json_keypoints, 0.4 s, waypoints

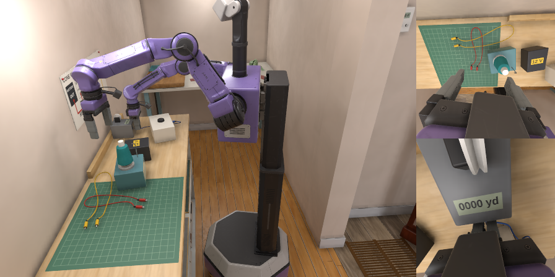R 644 -140 48, -1 0 -100, 22 -98 0, 10. L 527 363 309, 0 0 -100, 0 -100 0, 94. Base. Camera -46 1185 770, 18 -85 -50, -98 -18 -5
{"right": {"points": [644.5, -139.9, 167.9, 640.6, -125.3, 47.9, 647.2, -154.9, 47.9]}, "left": {"points": [527.1, 362.8, 429.2, 527.2, 305.9, 309.2, 527.2, 419.9, 309.2]}, "base": [0.0, 0.0, 0.000]}

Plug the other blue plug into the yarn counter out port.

{"right": {"points": [653.8, -138.1, 167.9, 651.6, -128.0, 47.9, 656.1, -148.0, 47.9]}, "left": {"points": [528.3, 363.1, 428.5, 528.2, 306.1, 308.5, 528.3, 420.1, 308.5]}}
